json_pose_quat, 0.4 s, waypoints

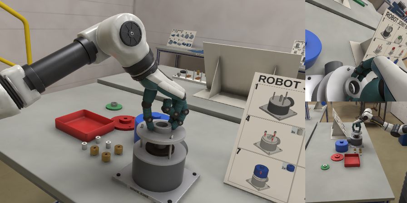R 518 -622 153, 1 0 -100, 84 -54 1, 38, tips 15 20 124, 24 73 126, 6 73 125, -10 42 57, -22 42 51. Base. Camera 79 -900 387, 77 54 -33, 60 -80 8
{"arm": {"position": [0.518, -0.622, 0.153], "rotation": [0.002, 0.879, 0.478, 0.003], "gripper": 0.038, "thumb": [0.015, 0.020, 0.124], "index": [0.024, 0.073, 0.126], "middle": [0.006, 0.073, 0.125], "ring": [-0.010, 0.042, 0.057], "little": [-0.022, 0.042, 0.051]}, "base": [0.000, 0.000, 0.000]}

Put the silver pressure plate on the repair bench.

{"arm": {"position": [0.519, -0.622, 0.166], "gripper": 0.023, "thumb": [0.017, 0.048, 0.116], "index": [0.022, 0.058, 0.122], "middle": [0.006, 0.060, 0.121], "ring": [-0.011, 0.042, 0.056], "little": [-0.021, 0.041, 0.052]}, "base": [0.000, 0.000, -0.001]}
